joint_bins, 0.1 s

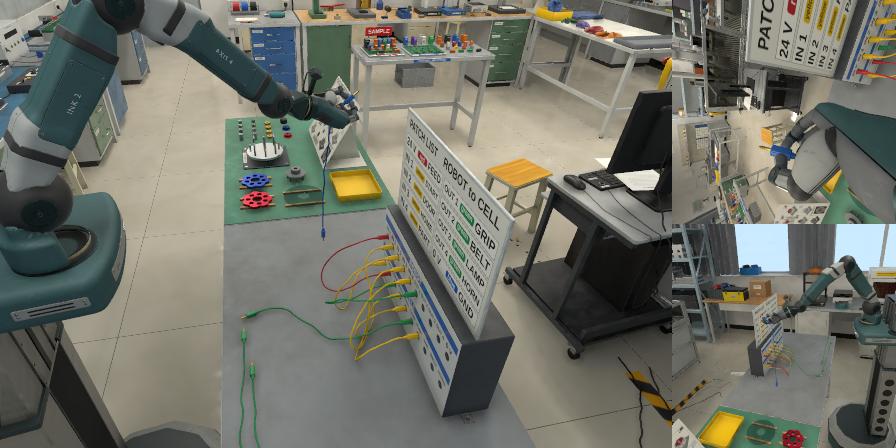R joints -22 30 104 -23 139, 716 279 510, 69 71 14, 52 -35 -78, 2, tips 18 34 106, 18 57 108, 7 45 63. Torso joints 822. Base. Camera 333 -722 889, 27 77 -58, 95 -32 1

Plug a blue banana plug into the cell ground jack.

132 119 141 123 129 0 128 128 128 128 128 128 128 128 128 128 128 128 128
